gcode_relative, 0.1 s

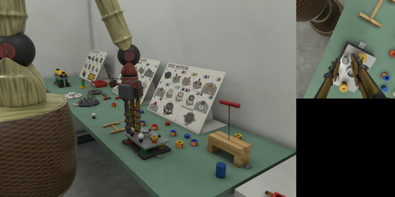R 400 -127 86, 1 0 -100, 80 61 0, 32. Base. Camera 98 -934 449, 40 87 -28, 91 -42 -1

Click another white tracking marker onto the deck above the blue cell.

G91 G1 X0.3 Y0.2 Z5.7
